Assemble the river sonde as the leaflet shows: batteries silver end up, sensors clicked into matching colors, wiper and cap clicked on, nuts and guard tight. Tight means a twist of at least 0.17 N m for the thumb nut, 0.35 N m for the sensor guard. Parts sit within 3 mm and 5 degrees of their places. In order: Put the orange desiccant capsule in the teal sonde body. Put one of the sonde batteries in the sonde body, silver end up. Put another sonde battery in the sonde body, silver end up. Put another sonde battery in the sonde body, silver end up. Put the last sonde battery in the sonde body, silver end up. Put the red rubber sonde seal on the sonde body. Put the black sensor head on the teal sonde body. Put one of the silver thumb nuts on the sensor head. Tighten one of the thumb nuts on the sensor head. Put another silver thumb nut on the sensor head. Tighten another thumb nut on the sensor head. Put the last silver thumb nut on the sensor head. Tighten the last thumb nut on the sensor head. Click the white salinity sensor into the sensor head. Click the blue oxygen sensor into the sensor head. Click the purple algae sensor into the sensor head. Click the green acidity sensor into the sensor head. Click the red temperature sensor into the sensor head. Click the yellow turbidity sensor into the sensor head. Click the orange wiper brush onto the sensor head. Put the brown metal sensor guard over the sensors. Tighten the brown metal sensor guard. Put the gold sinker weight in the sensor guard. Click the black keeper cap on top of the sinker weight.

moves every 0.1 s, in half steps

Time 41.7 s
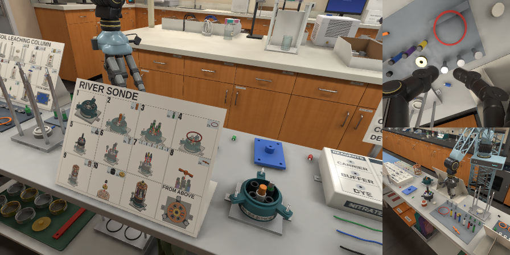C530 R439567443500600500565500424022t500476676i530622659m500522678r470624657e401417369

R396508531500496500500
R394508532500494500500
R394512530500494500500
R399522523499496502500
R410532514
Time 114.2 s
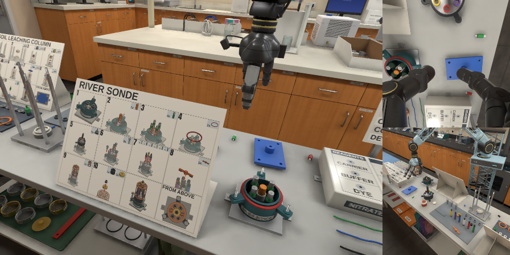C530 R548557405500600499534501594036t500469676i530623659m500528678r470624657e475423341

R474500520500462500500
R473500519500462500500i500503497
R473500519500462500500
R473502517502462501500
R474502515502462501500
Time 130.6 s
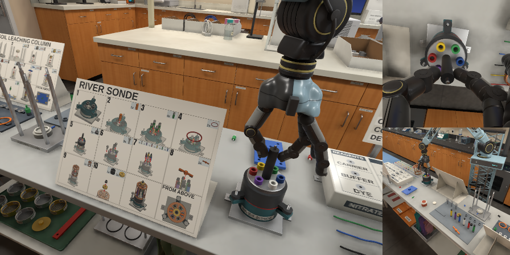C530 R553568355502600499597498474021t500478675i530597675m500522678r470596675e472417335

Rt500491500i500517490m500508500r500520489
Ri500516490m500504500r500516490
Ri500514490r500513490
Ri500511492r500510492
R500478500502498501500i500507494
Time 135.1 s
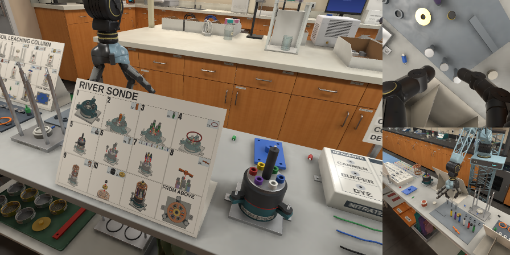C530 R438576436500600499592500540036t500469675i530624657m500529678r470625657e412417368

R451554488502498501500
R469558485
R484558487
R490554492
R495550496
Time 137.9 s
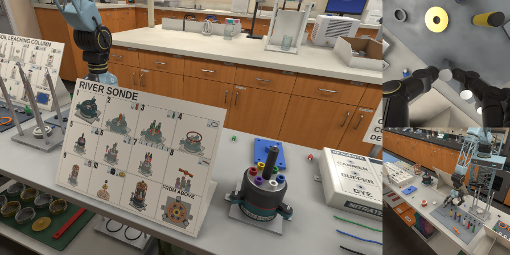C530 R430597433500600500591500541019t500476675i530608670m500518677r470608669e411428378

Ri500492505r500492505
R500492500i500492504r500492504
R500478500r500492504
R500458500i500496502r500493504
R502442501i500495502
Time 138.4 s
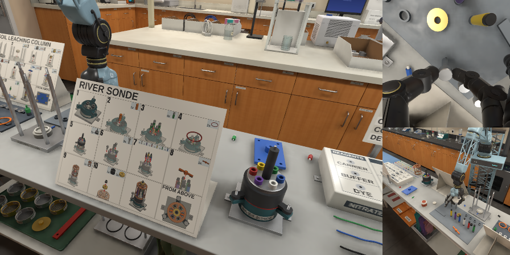C530 R430591434500600500591500541019t500476675i530599675m500518677r470596676e411425376

R514434504500502500500
R534432508500506500500
R556436512498508499500
R576440516498510499500e535482478
R591448516500512500500e546488482
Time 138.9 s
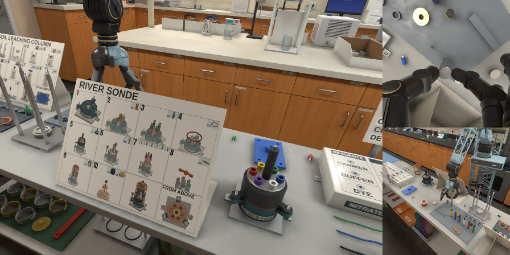C530 R440576436500600500593500536018t500477675i530595676m500518677r470595677e413417368

R599452511500514500500
R601462501500514500500
R602472488500514500500
R607482477500514500500
R607488471500514500500
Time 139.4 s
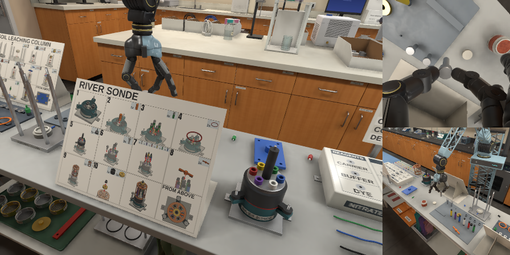C530 R467567435500600500597500524018t500477675i530595676m500518677r470595677e426415365

R605492466500514500500
R606494464500514500500
R608494465500514500500
R607494467500514500500
R608494465501514498500
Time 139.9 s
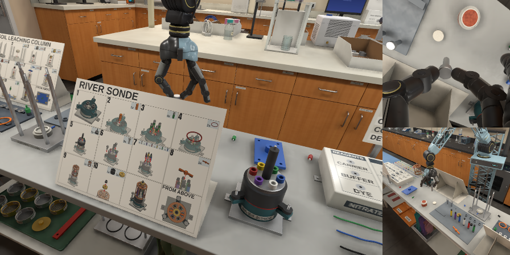C530 R498565425499600500600501510018t500477675i530595676m500518677r470595677e439418362

R607494462501516498500
R605496457500516500500
R604500454500516500500
R602500452501516498500
R598502446501516498500
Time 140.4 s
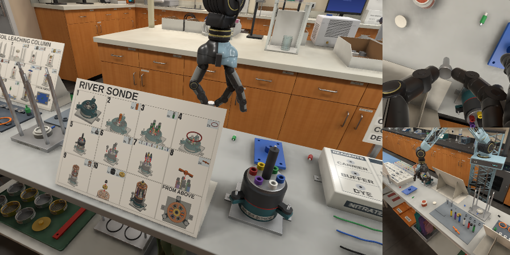C530 R526565413500600500600500495018t500477675i530595676m500518677r470595677e453422359

R595504442501516498500
R593506437500516500500
R592506434500516500500
R589506431500518500500
R586506429501516498500
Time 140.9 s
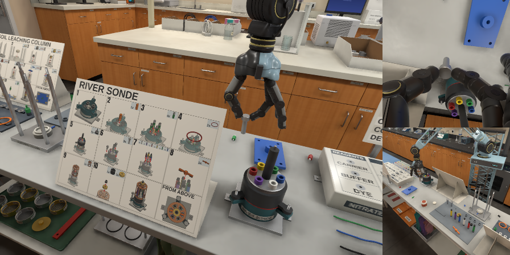C530 R550566396499600500598501480018t500477675i530595676m500518677r470595677e467427353

R577510428501516498500
R557514424500512500500
R531518420498508499500
R508522423
R494528437501502498500
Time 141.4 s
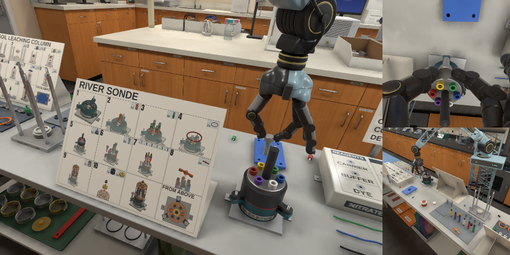C530 R560571376500600500596500472018t500477675i530595676m500518677r470595677e475428347

R492530458
R494528478
R498518495
R498508499
hold
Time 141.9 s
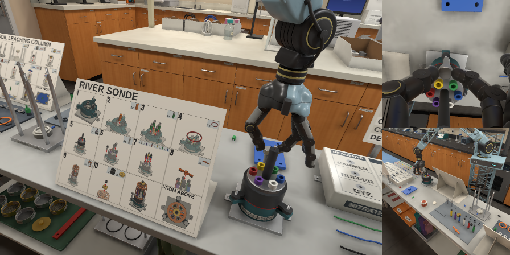C530 R559576372500600500596500472018t500477675i530595676m500518677r470595677e477429345

hold
hold
R499502502499500502500
R500504500498500504500
R502504501500500504500
R502504501500500504500
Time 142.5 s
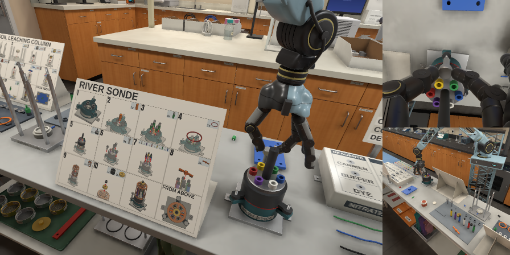C530 R559577372498600500596502472018t500477675i530595676m500518677r470595677e478430345

R502506501500500504500
R500508500
R500508500
R500506500
R500506500
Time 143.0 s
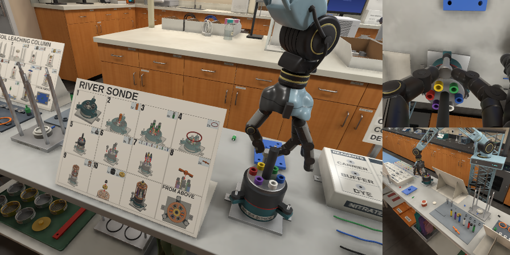C530 R559579372496600500596504472018t500477675i530595676m500518677r470595677e480432345

R500506500
R498504499
R498504499
R498506499
R500508500
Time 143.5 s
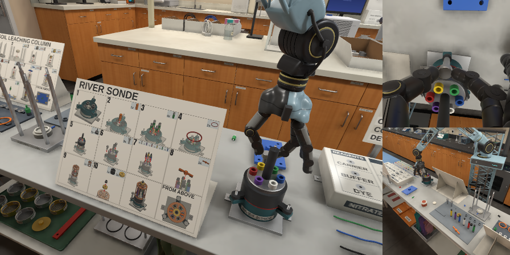C530 R559580372496600500596504472018t500477675i530595676m500519677r470595677e481432345

R500508500m500485495
R500498500
hold
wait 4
R497500501t500505499m500492498
Rt500500499m500499500
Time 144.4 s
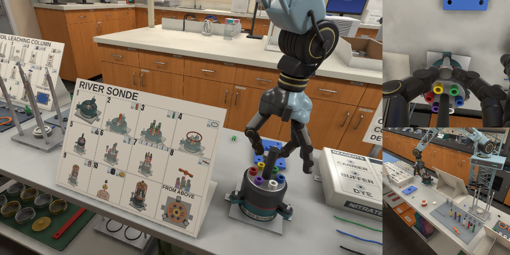C530 R559580372496600500596504472018t500477675i530595676m500519678r470595677e481432345

Rt500499500m500501500
Rt500499500
Rt500499500m500500499
R500500500t500498500m500500499
Rt500496500m500503500
Rt500497500m500503500
Rt500499500m500502500
Ri500514493m500503500r500515492
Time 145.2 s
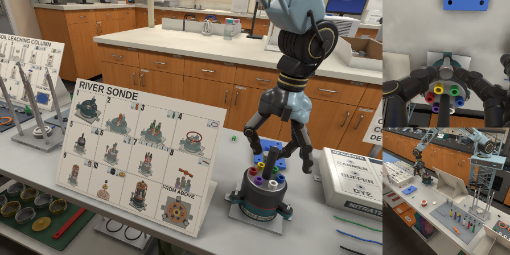C530 R559580372496600500596504472028t500473675i530595676m500524678r470595677e481432345

R500502500t500499501i500520489r500520488
R498506499499500497500i500522486r500520487
R498508499500500496500i500515489r500516489
R497508501500500494500t500499500i500510492r500511492
R497506501t500499500i500506495r500507495
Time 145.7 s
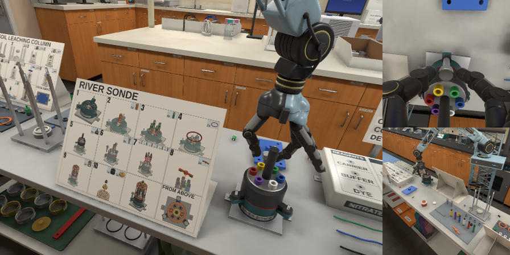C530 R559582372498600499596502472031t500472676i530619661m500526678r470620661e480432346

Ri500504497
Rr500501499
Rr500502498
hold
Rt500503500m500497500r500502498
Rt500504500m500496500
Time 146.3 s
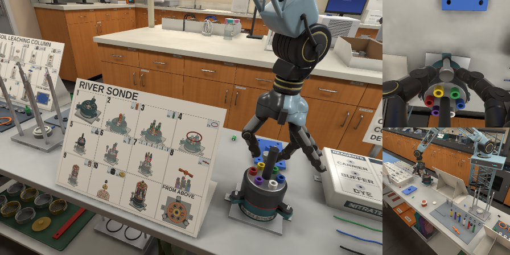C530 R559582372499600500596500472029t500472676i530625657m500525678r470622659e480432346

Rt500504500m500496500
Rt500504500m500496500
Rt500504500m500496500
Rt500504500m500501500
Rt500499500m500499500
Rt500502499i500499501m500494498r500501499
Rt500505498i500495504m500489497r500498502
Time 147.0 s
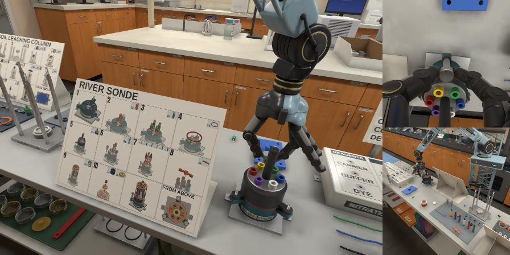C530 R559582372499600500596500472022t500477676i530624657m500522678r470622660e480432346

Rt500507498i500491507m500488496r500494505
Ri500492506r500492507
Rt500507498i500492506m500488496r500492506
Ri500492505r500493505
Ri500492505r500494504
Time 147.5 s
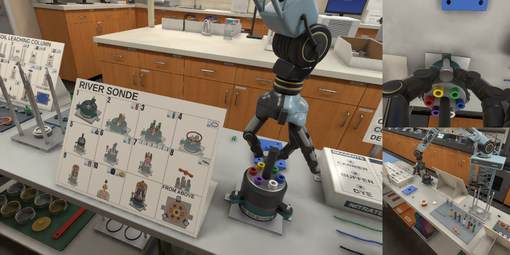C530 R559582372499600500596500472019t500478675i530613666m500521678r470612667e480432346

Ri500492505r500495503
Ri500492505r500496503
Ri500492505r500496502
Ri500492504
Rr500499500
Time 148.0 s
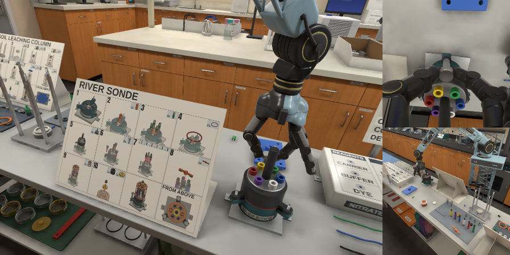C530 R559582372499600500596500472019t500478675i530600674m500521678r470604673e480432346

Ri500496502r500497501
Ri500497501r500495502
hold
Rr500495502
Rr500495502
hold
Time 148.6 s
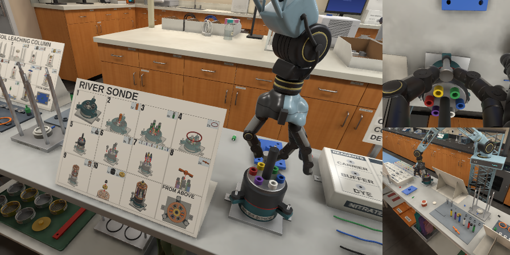C530 R559582372499600500596500472019t500478675i530594676m500521678r470596675e480432346

hold
hold
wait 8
R500500500500506500500
R500500500500518500500
R500500500500526500500
